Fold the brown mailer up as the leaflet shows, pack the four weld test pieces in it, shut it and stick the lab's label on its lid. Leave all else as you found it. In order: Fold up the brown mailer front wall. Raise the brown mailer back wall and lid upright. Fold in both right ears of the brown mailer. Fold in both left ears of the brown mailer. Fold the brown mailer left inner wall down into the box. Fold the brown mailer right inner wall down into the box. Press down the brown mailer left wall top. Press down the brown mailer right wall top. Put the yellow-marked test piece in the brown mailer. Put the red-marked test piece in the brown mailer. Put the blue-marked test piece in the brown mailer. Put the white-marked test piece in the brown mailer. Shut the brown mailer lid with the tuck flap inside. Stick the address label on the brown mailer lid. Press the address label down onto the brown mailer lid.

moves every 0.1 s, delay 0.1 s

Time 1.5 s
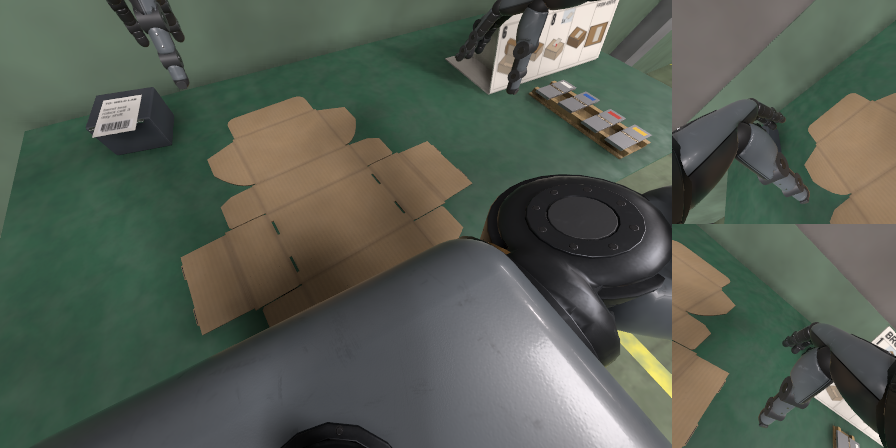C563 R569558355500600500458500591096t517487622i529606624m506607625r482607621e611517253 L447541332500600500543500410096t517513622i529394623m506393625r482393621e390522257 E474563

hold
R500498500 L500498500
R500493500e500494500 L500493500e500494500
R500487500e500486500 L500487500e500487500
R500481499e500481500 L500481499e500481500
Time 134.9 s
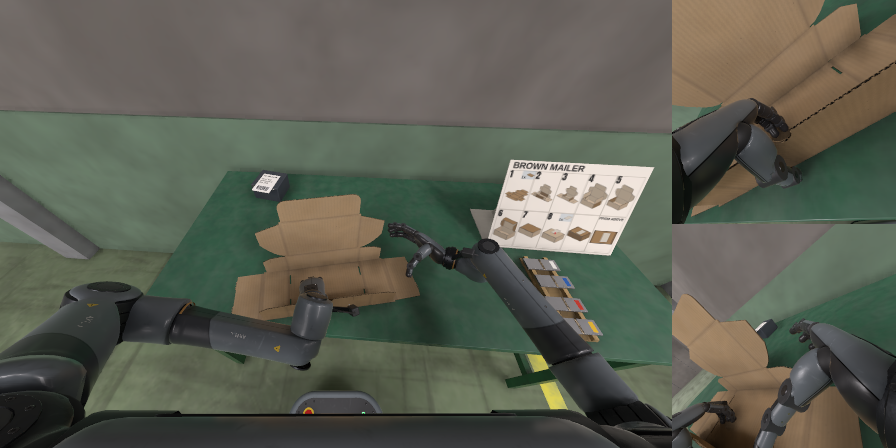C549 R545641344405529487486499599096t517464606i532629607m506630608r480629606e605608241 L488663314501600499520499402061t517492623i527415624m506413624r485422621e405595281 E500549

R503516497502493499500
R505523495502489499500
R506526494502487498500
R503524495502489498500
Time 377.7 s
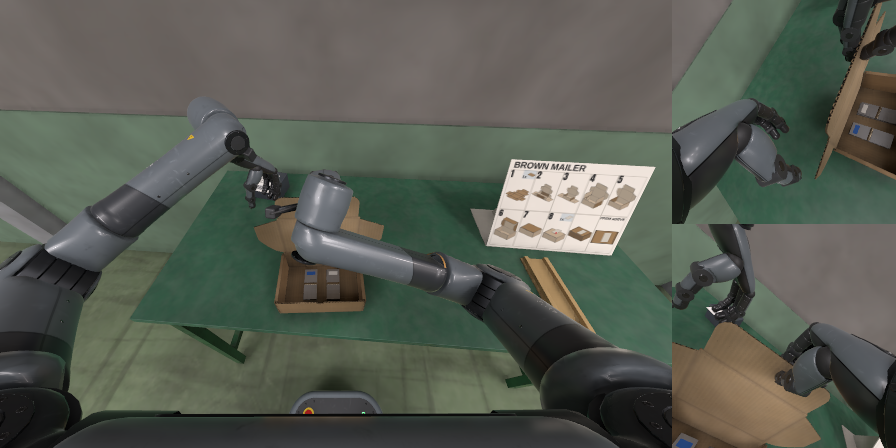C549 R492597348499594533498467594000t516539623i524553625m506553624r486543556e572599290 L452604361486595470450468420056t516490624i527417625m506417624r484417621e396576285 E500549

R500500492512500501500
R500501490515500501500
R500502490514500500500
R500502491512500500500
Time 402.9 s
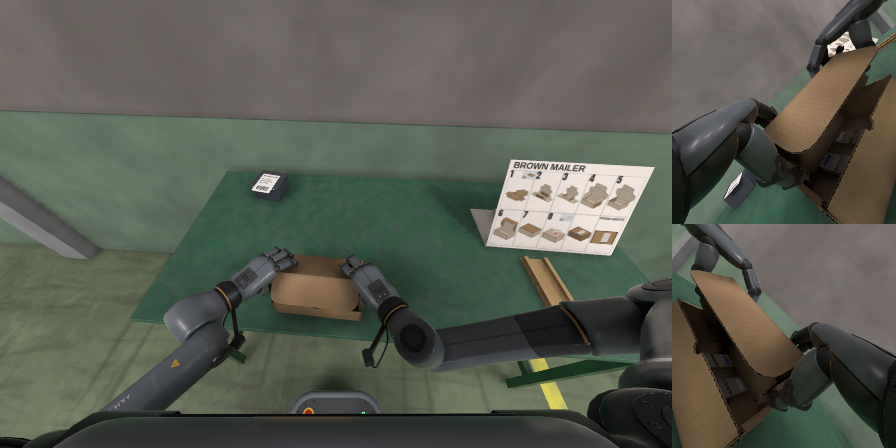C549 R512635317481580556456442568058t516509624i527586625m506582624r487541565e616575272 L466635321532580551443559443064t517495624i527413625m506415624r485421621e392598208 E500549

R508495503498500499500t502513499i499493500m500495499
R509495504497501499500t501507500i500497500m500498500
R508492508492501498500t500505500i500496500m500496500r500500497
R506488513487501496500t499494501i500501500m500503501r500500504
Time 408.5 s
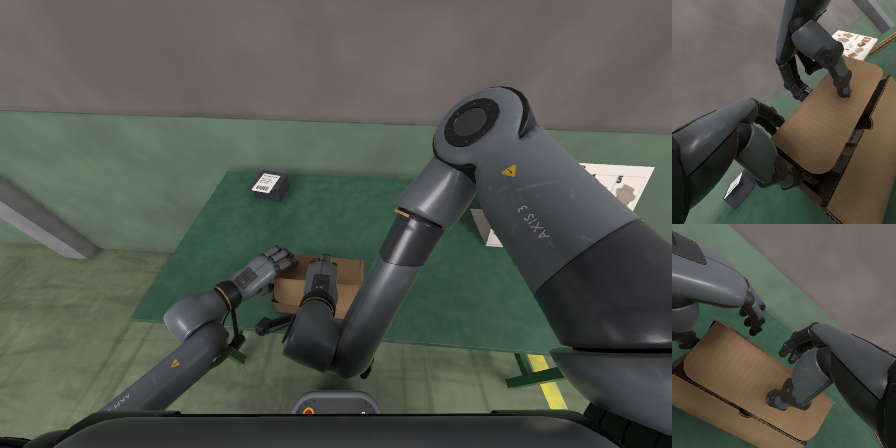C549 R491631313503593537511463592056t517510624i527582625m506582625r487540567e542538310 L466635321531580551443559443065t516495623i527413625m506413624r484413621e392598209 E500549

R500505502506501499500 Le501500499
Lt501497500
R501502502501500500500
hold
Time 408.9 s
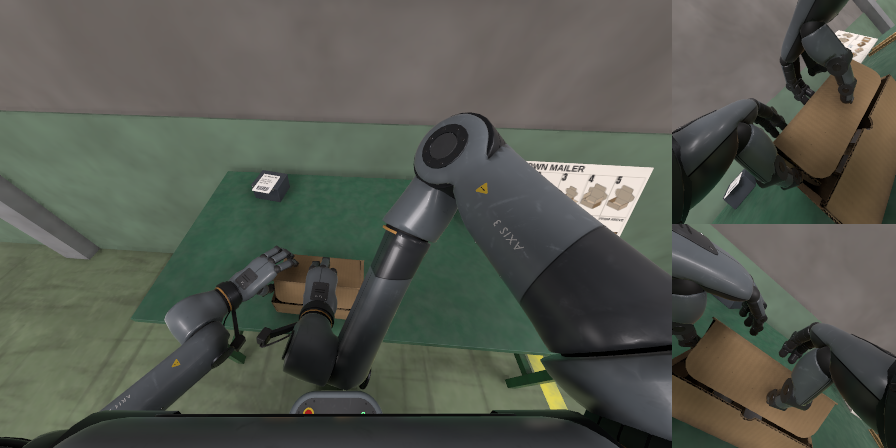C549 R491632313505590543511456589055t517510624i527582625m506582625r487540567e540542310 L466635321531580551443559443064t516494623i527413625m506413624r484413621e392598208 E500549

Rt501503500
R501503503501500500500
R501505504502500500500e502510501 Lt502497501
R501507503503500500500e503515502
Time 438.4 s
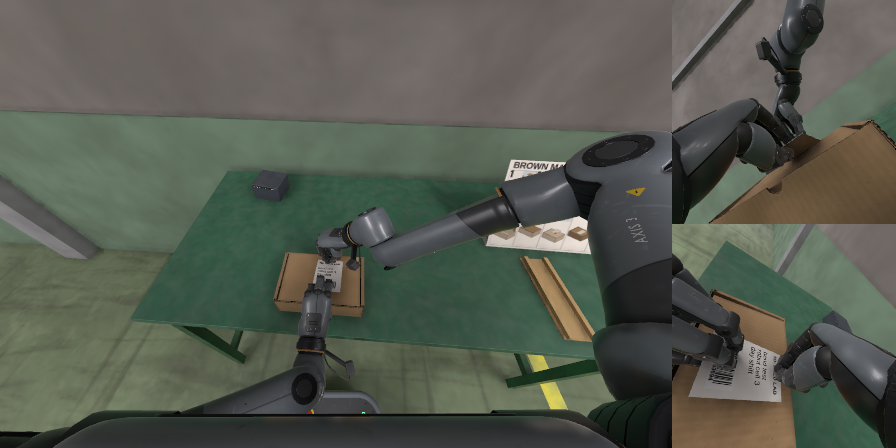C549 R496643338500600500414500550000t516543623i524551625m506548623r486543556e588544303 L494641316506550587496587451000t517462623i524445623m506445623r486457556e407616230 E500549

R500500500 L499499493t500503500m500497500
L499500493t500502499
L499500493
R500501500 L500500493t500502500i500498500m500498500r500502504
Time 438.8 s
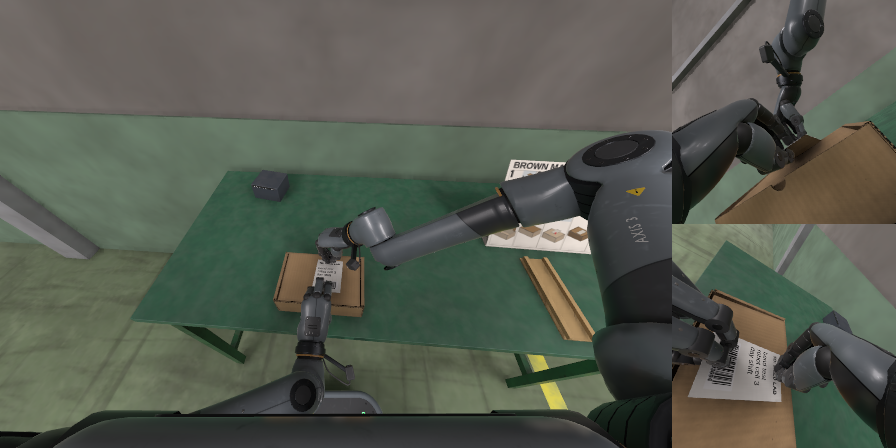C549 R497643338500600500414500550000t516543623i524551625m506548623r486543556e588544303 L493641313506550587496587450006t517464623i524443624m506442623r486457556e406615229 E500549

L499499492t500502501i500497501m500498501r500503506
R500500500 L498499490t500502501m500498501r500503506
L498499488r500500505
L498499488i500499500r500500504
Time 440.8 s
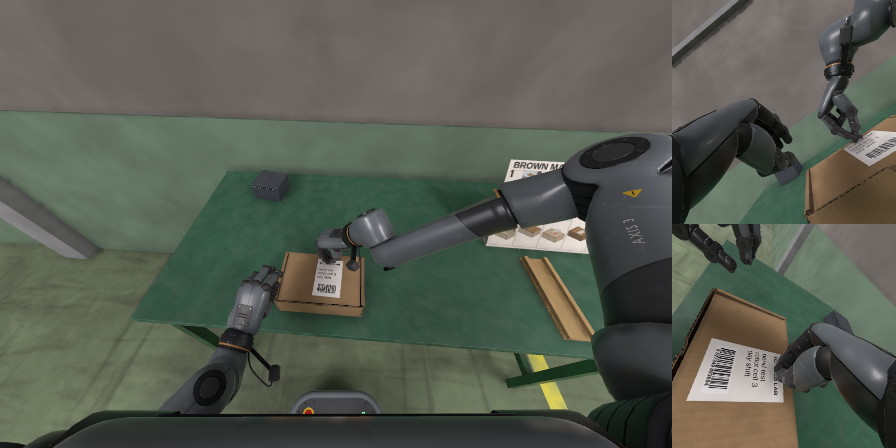C549 R496644338500600500414500550000t516543623i524551625m506548623r486543556e588545304 L460628314518555582488584447013t517468623i525439624m506438624r487460567e413597184 E500549

L469496519497501501500
L465495524497501501500
L464494526497501501500
R500501500 L466494526497501500500
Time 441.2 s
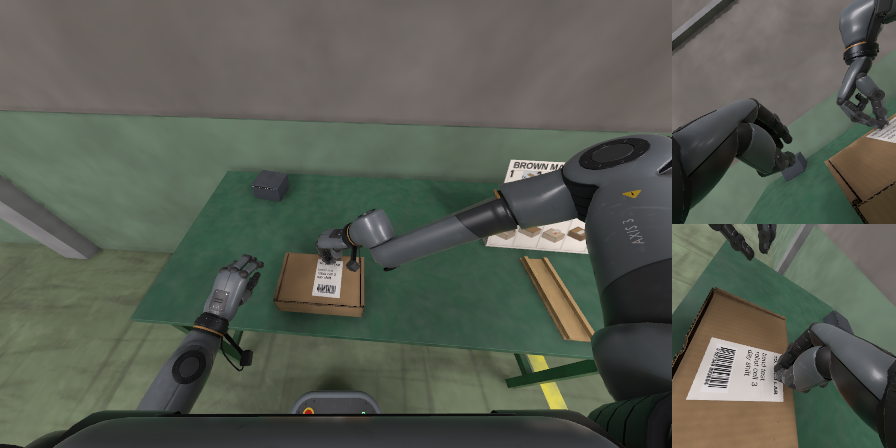C549 R497644338500600500414500550000t516543623i524551624m506548623r486543556e588545303 L447626322519558579486581444013t517468623i525439624m506438624r487460567e427606184 E500549

L467496525497501500500
L473497521498501501500
L485499511
hold
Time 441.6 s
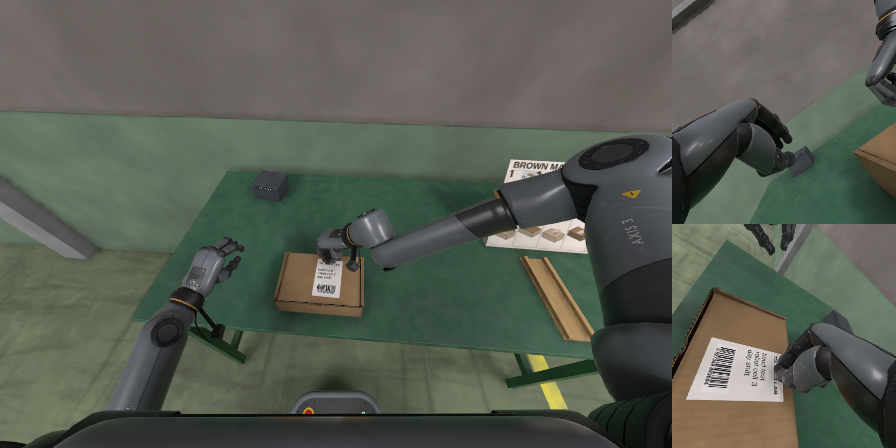C549 R496644338500600500414500550000t516543623i524551624m506548623r486543556e588545303 L434625331520561576484579441013t517468623i525439624m506438624r487460567e425612193 E500549

hold
R501500500
hold
R500501500
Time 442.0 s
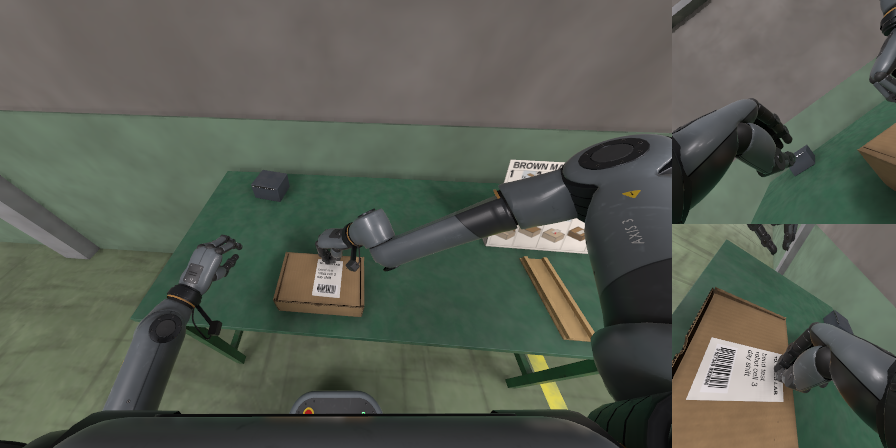C549 R496644338500600500414500550000t516543623i524551624m506548623r486543556e588545303 L434625331520561577484579441013t517468623i525439624m506438624r487460567e425612193 E500549

R499502500
hold
R500503500
hold
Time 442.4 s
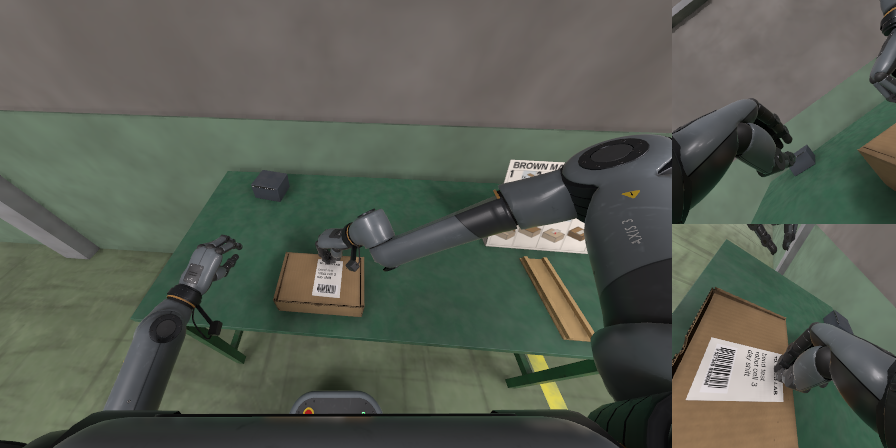C549 R496644338500600500414500550000t516543623i524551624m506548623r486543556e588546303 L434625331520561577484579441013t517468623i525439624m506438624r487460567e425612193 E500549

hold
R500504500
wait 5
R500500499500498500500
R500499497500497499500
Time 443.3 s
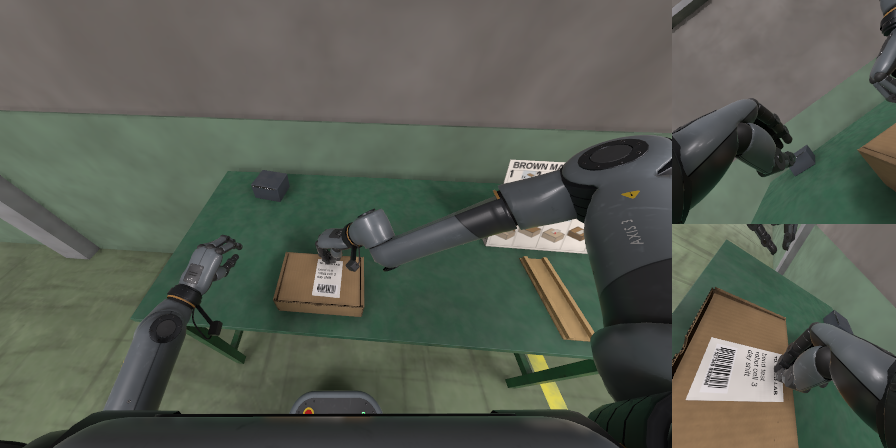C549 R496644338499600500413500549000t516543623i524551624m506548623r486543556e588545303 L434625331520561577484579441013t517468623i525439624m506438624r487460567e425612193 E500549

R499497497500497499500
R498494495500496499500
R498496489500492500500
R498499483500488500500
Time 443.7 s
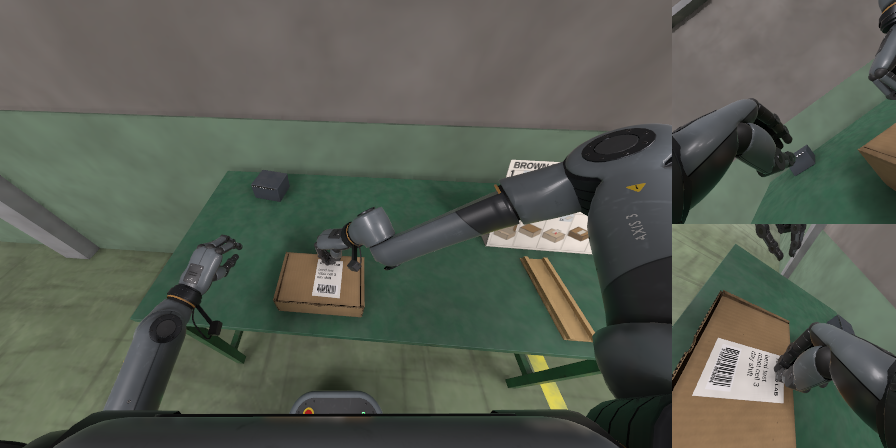C549 R496643335500600500409501542000t516543623i524551624m506548623r486543556e587542304 L434625331520561577484579441013t517468623i525439624m506438624r487460567e426612192 E500549

R499500480500486500500
R499500480500487500500
R499501486500492500500
R499502493
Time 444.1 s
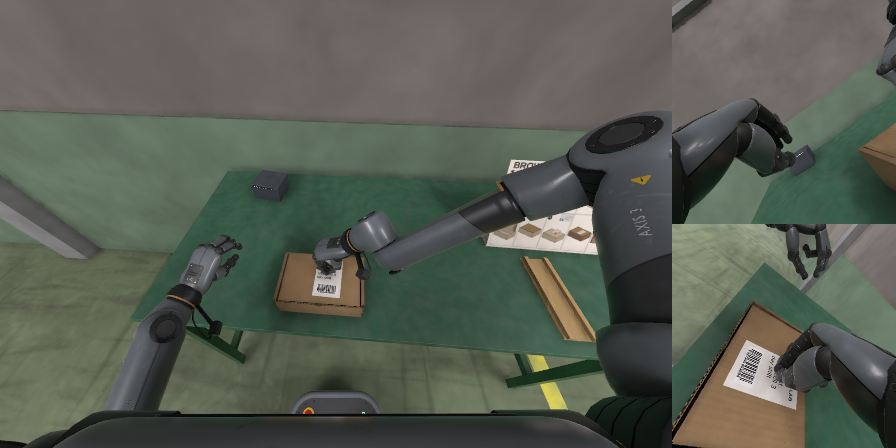C549 R495643327500600500404500526000t516543623i524551624m506548623r486543556e586539304 L434625331520561577484579441013t517468623i525439624m506438624r487460567e426612192 E500549

R500504496
R500504497
hold
hold
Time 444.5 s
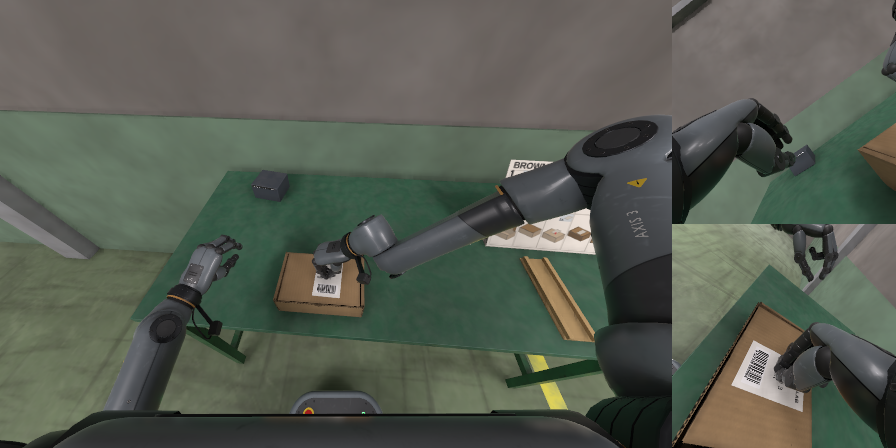C549 R495644326500600500403500526000t516543623i524551624m506548623r486543556e586540304 L434625331520561577484579441013t517468623i525439624m506438624r487460567e426612192 E500549

hold
R500501499
R500503500
R500504500
R500505500
hold
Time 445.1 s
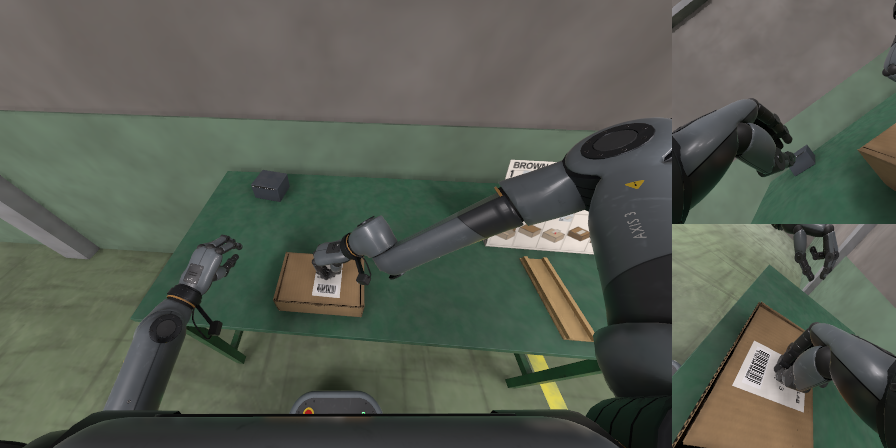C549 R495645326500600500403500526000t516543623i524551624m506548623r486543556e586541304 L434625331520561577484579441013t517468623i525439624m506438624r487460567e425612193 E500549

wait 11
R501504500
R501503500
R500502499
R500502496
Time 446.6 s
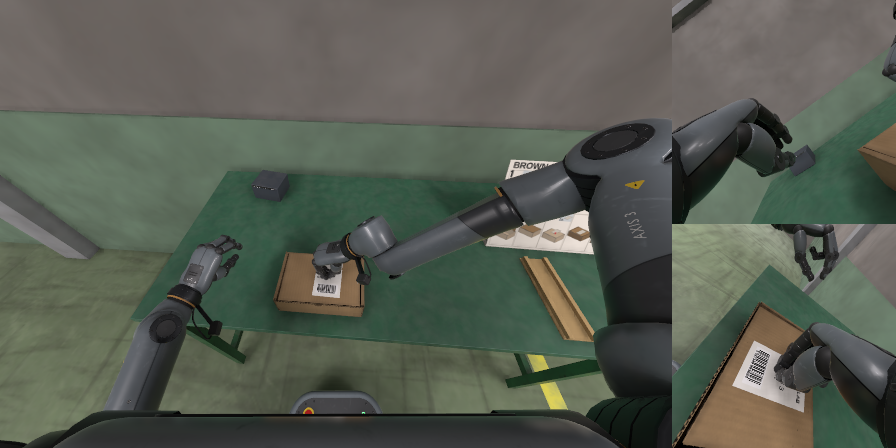C549 R495645326500600500403500526000t516543623i524551624m506548623r486543556e586541304 L434625331520561577484579441013t517468623i525439624m506438624r487460567e426612193 E500549

R500502494
R500502493
R500502494
R500502494
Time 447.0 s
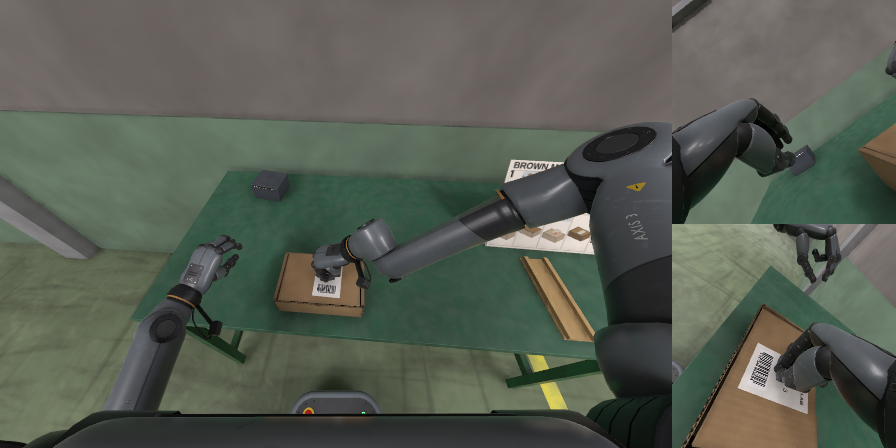C549 R495645323500600500403500526000t516543623i524551624m506548623r486543556e587542303 L434625331520561577484579441013t517468623i525439624m506438624r487460567e426612193 E500549

R500502495
hold
hold
hold
R501502497
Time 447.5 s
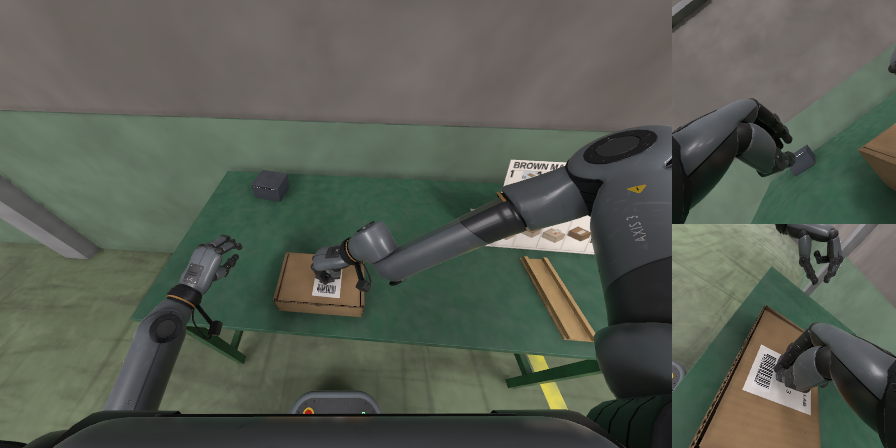C549 R495645322500600500403500526000t516543623i524551624m506548623r486543556e588543303 L434625331520561577484579441013t517468623i525439624m506438624r487460567e426612192 E500549

R500502493
R500503490
R500503489
R500503489
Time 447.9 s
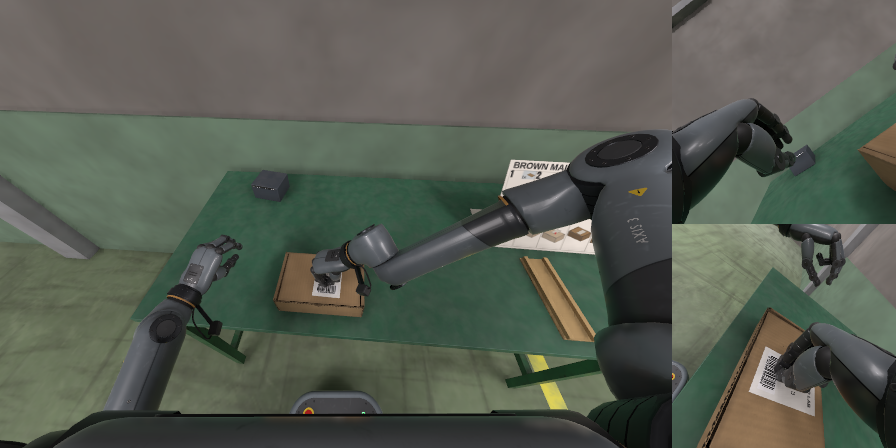C549 R494645319500600500403500526000t516543623i524551624m506548623r486543556e589544302 L434625331520561577484579441013t517468623i525439624m506438624r487460567e425612193 E500549

R500503489
R500503489
R500503489
R500503492
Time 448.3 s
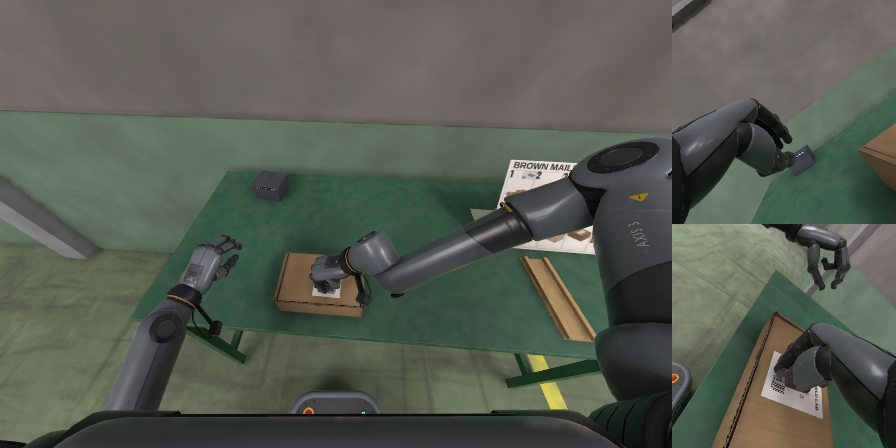C549 R494645315500600500403500526000t516543623i524551624m506548623r486543556e591546302 L434625331520561577484579441013t517468623i525439624m506438624r487460567e425612192 E500549

hold
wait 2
Rt503518491i499490495m500494496r500500501
Rt502501498i500504500m500507500r500499504
Rt501482501i501516501m500521502r500497507
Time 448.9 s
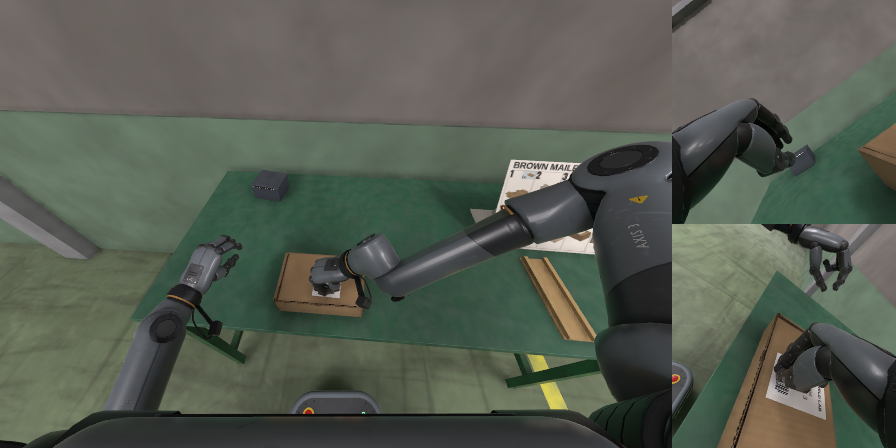C549 R494645314500600500403500526000t516543622i524551624m506549623r486542557e591547302 L434625331520561577484579441013t517468623i525439624m506438624r487460567e425612192 E500549

Rt501476502i502520501m500525503r500499506
R500502499t500477502m500520501r500500506
Rt500482501i502516500m500514501r500500504
Rt500488499i501514499m500511500r500499503
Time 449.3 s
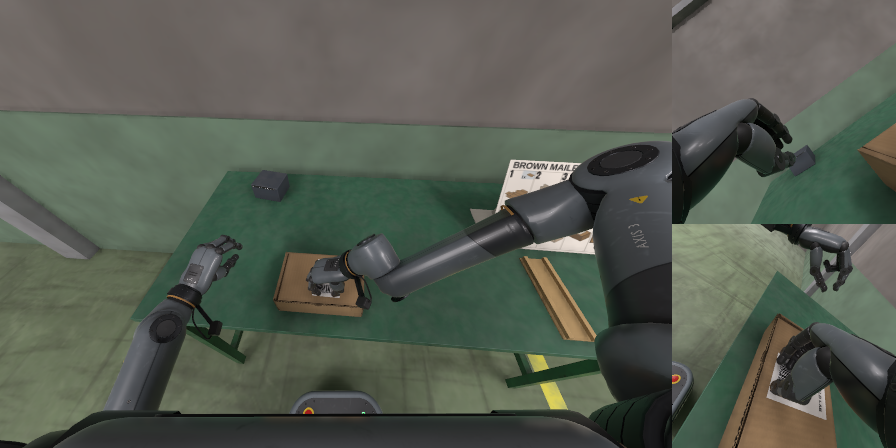C549 R494645314500600500403500526033t517521624i526570625m506572624r487541565e591547302 L434625331520561577484579441013t517468623i525439624m506438624r487460567e425612193 E500549

Rt500491499i501513499m500508500
hold
Rt499500500i500503500
Rt500511500i500495501m500498501r500500499
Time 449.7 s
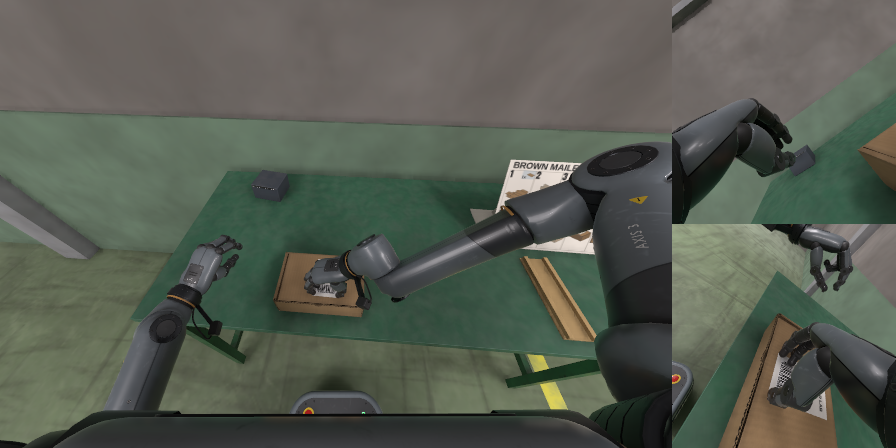C549 R494645314500600500403500526050t517513623i527582624m506577623r487540566e591547302 L434625331520561577484579441013t517468623i525439624m506438624r487460567e425612193 E500549

Rt501521498i499490500m500493500r500500497
Rt501523497i499489500m500492499
Rt501517497i499492499m500493499r500500497
Rt499489502i500500501m500504502r500500503
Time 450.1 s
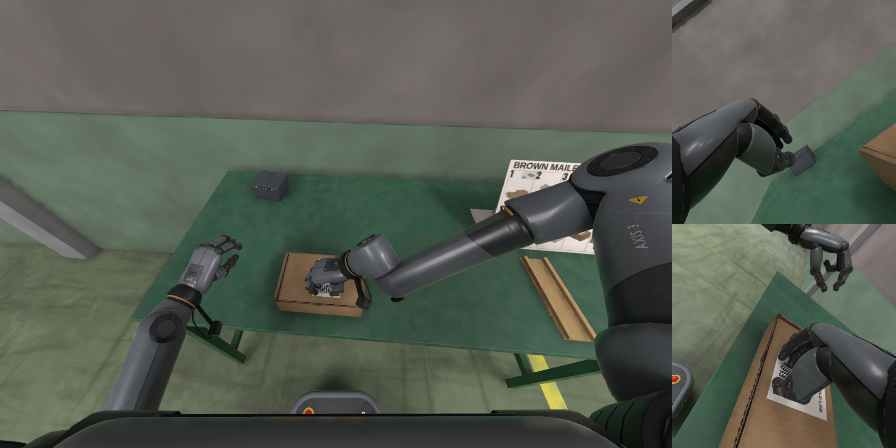C549 R494645314500600500403500526020t518535621i526573624m506570623r487540563e592547302 L434625331520561577484579441013t517468623i525439624m506438624r487460567e426612192 E500549

Ri500502501m500506502
R502502502r500500503
R501502507i500503501m500504501
R501502511m500503501
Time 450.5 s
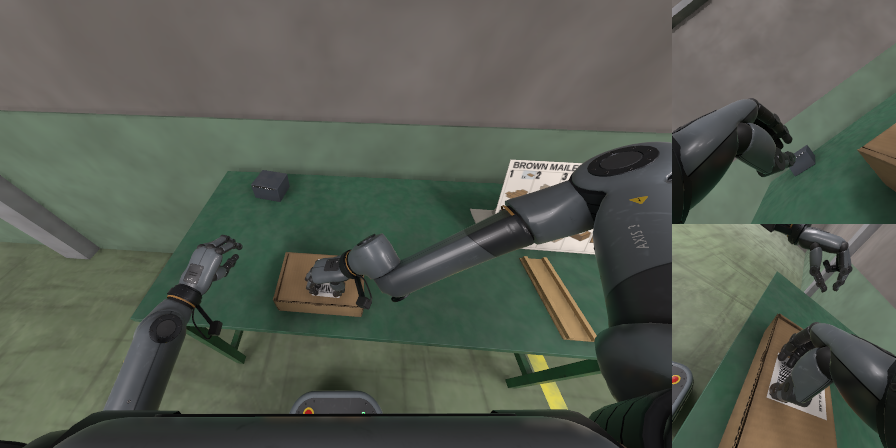C549 R494645315500600500403500526038t516519624i526574625m506574624r487540567e591546302 L434625331520561577484579441013t517468623i525439624m506438624r487460567e425612193 E500549

R501502512i500502500m500503501
R502502512
R502502512
R502502512
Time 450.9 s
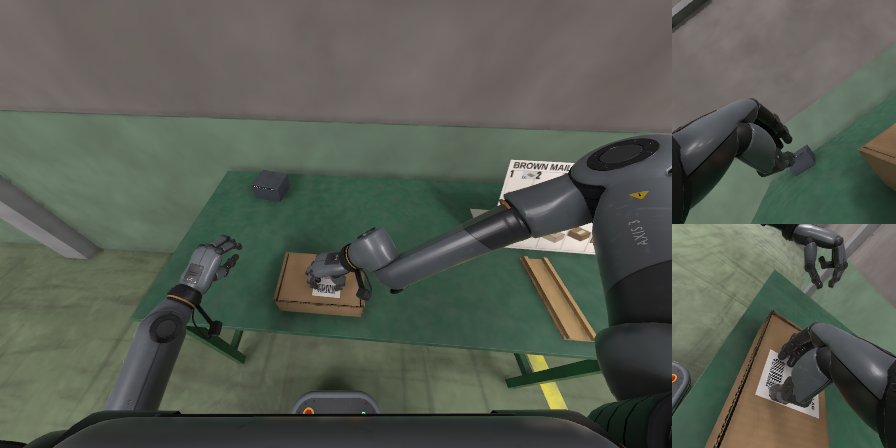C549 R494645319500600500403500526040t516519624i526576625m506575624r487540567e590544303 L434625331520561577484579441013t517468623i525439624m506438624r487460567e426612193 E500549

R502502512i500499500
R502502512
R502502512
R502502512
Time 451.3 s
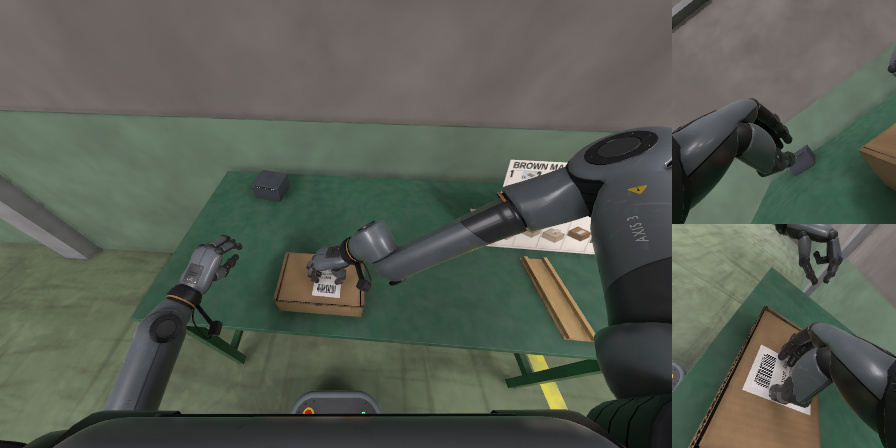C549 R495644324500600500403500526040t516519624i526575625m506575624r487540567e588542303 L434625331520561577484579441013t517468623i525439624m506438624r487460567e426612193 E500549

R502502512
R502502512
R502502512m500502501
R502502512
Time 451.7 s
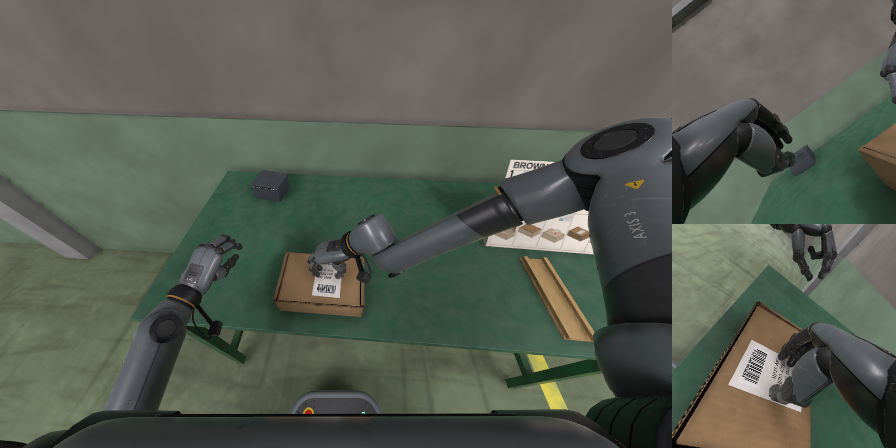C549 R495644328500600500403500526040t516519624i526575625m506575624r487540567e586541304 L434625331520561577484579441013t517468623i525439624m506438624r487460567e426612193 E500549

R502502512
R502502512i500499499
R502502512
R501502509
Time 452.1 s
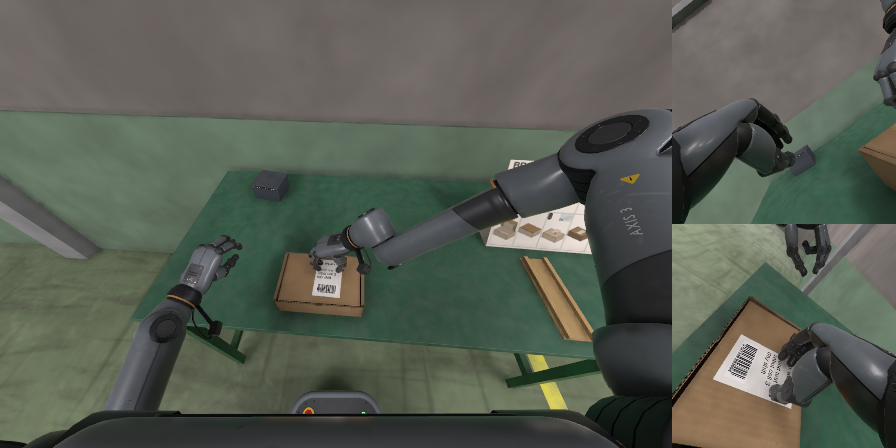C549 R496644333500600500403500526039t516519624i526574624m506575624r487540567e583539305 L434625331520561577484579441013t517468623i525439624m506438624r487460567e426612193 E500549

Ri500501500
R501503502i500501501
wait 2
R501496501499500499500t501493500i500505500m500508501 Lt500506500i501493500m500494500
R501490501t501486500i501513500m500516501 Lt500512500i501488500m500488500
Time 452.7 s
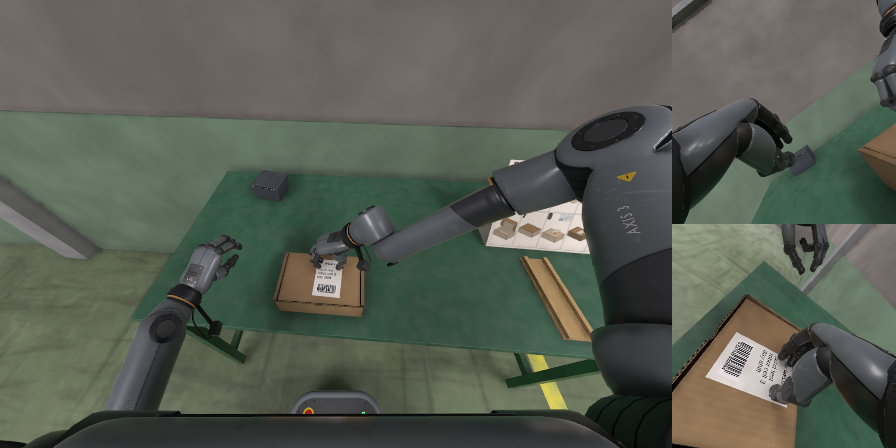C549 R496644334500600500403500526040t516519624i526575625m506576625r487540567e582537305 L434625331520561577484579441013t517468623i525439624m506438624r487460567e425612193 E500549

R500487501t500483500i502517500m500518500 Lt500517500i502483500m500483500
R502485500500501500500t500482500i502517500m500516499 Lt500519500i502482500m500482500
R513482503500505501500t500484499i502516500m500514499 Lt500519500i502482500m500482500
R524480506501509502500t500485498i501511499m500513499 Lt500519500i502482500m500482500
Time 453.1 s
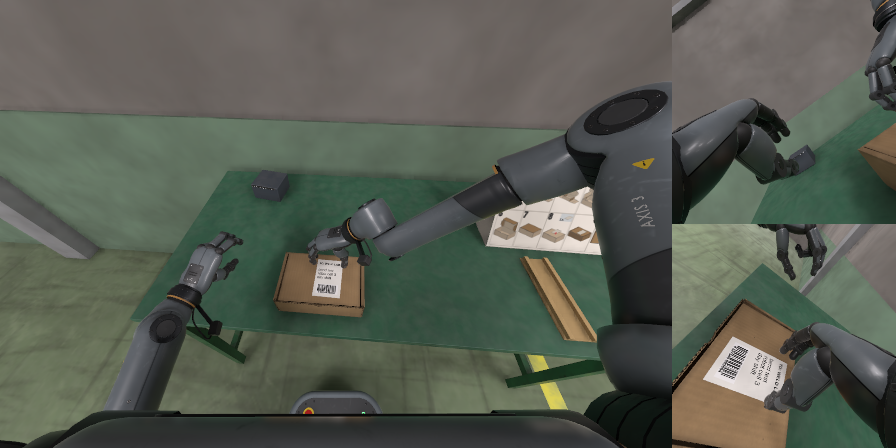C549 R497638334500600500404500527079t517499624i528594625m506596625r487540567e584531303 L434625331520561577484579441051t517486623i527419625m506419624r487460567e426612192 E500549

R529479508501511502500 Lt501516500i502482500m500482500
R529479509500512502500i500505499m500505500 Lt501515499i501487500m500482500
R528479510500512502500 Lt500512498i501492499
R528480509500512502500 Li501495499
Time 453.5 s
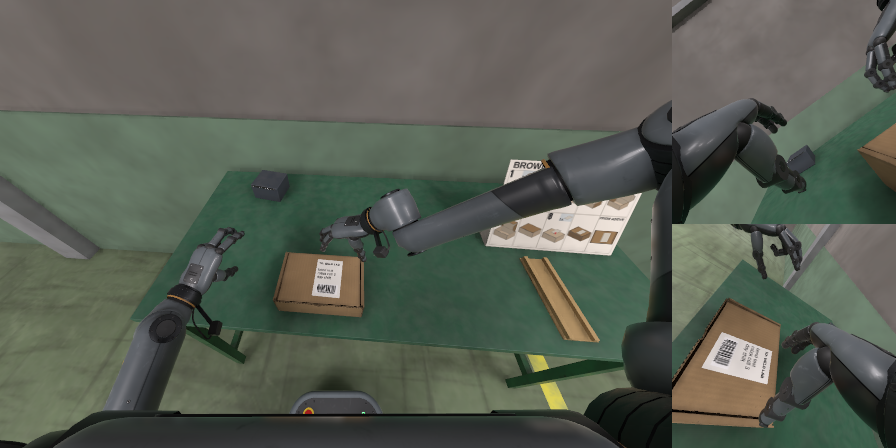C549 R508629338497600501410497543096t517487622i529605624m506607624r487540567e596527294 L434625331520561577484579441093t517507623i529398625m506397625r487460567e425612192 E500549

R533484509501512502500
R539488509502511502500 Lt500502500
R542491509502511502500
R543492509501511502500
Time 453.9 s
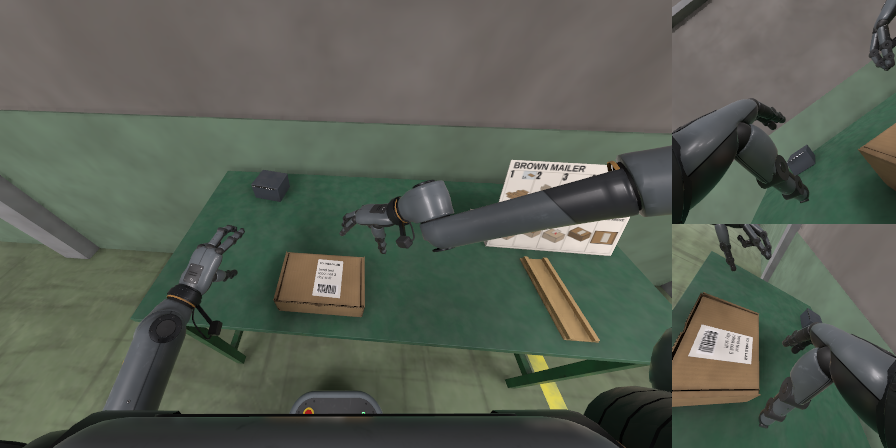C549 R524622342494600504419493558096t517487622i529606623m506607625r487540567e608526282 L434625331520561577484579441096t517513622i529394624m506393624r487460567e425612192 E500549

R541492509501511502500
R539491510502512502500 L499500500
R539491509502512501500
R537491508501511501500e515505473
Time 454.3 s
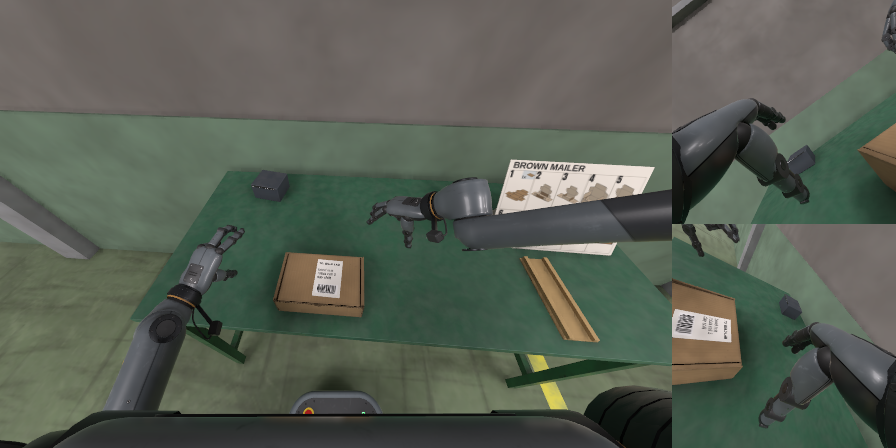C549 R542618346491599508431489571096t517487622i529606623m506607625r487540567e616526270 L434625331520561577484579441096t517513622i529394624m506393624r487460567e426612192 E500549

R524494505501506501500
hold
hold
hold
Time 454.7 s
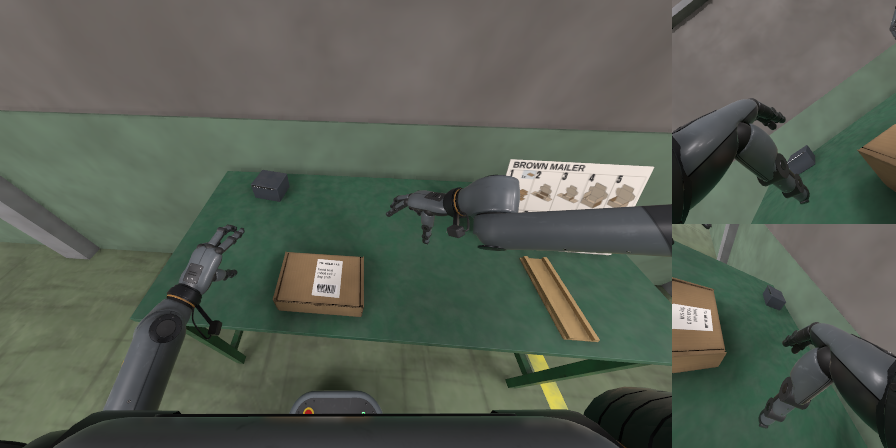C549 R550616348491599510436487576096t517487622i529606623m506607625r487540567e618527265 L434625331520561577484579441096t517513622i529394624m506393624r487460567e425612193 E500549

hold
hold
hold
hold
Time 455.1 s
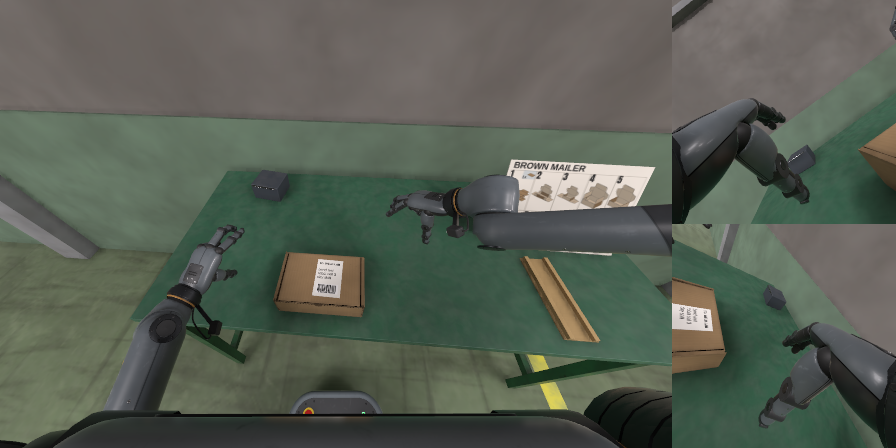C549 R550616348491599509436487576096t517487622i529606623m506607625r487540567e619527265 L434625331520561577484579441096t517513622i529394624m506393624r487460567e426612193 E500549

hold
hold
hold
hold
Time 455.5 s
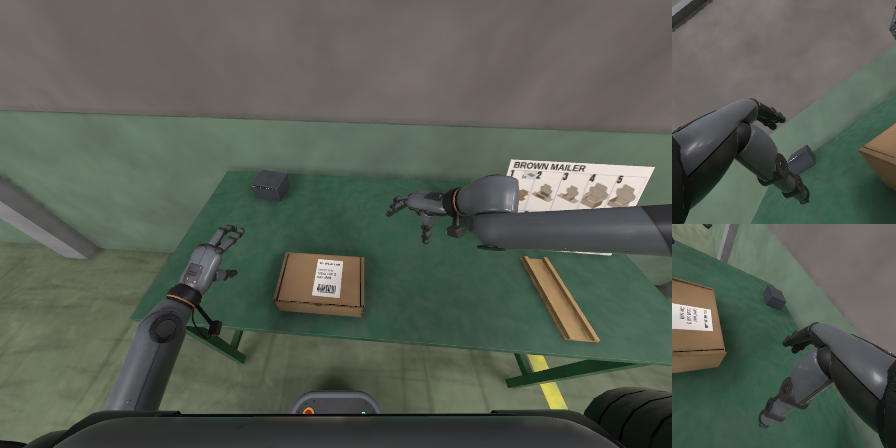C549 R550616348491599509436487576096t517487622i529606623m506607625r487540567e619527265 L434625331520561577484579441096t517513622i529394624m506393624r487460567e426612192 E500549

hold
hold
hold
hold
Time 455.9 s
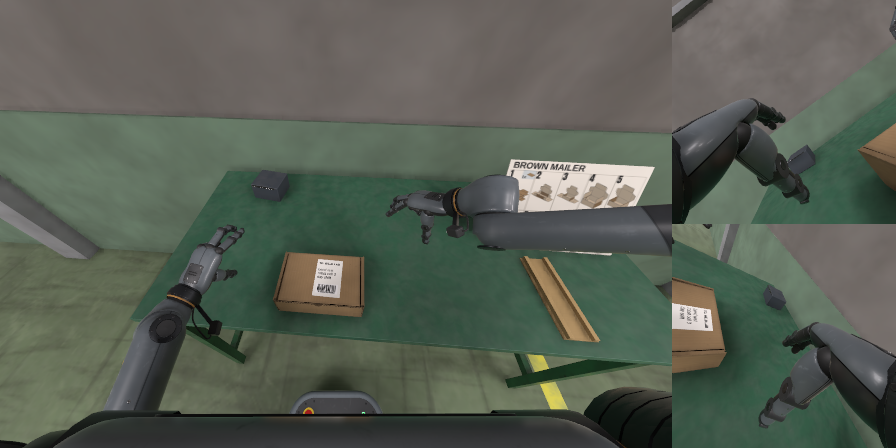C549 R550616348491599509436487576096t517487622i529606623m506607625r487540567e619527265 L434625331520561577484579441096t517513622i529394624m506393624r487460567e426612192 E500549

hold
hold
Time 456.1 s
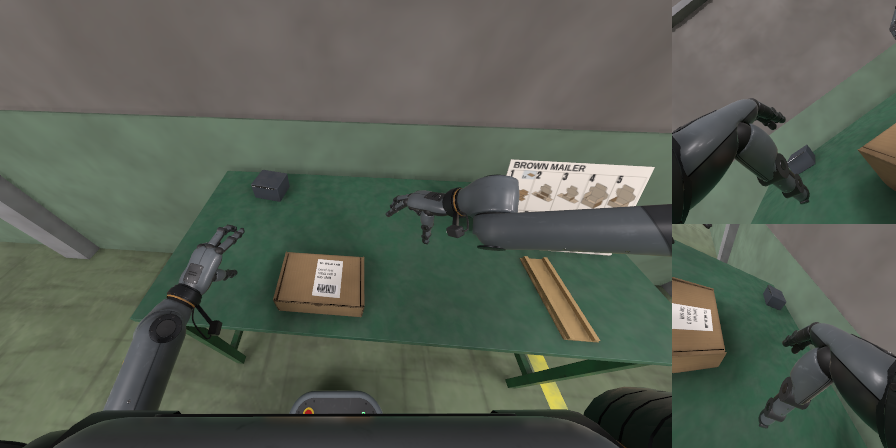C549 R550616348491599509436487576096t517487622i529606623m506607625r487540567e619527265 L434625331520561577484579441096t517513622i529394624m506393624r487460567e426612192 E500549

hold
hold
hold
hold
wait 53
done
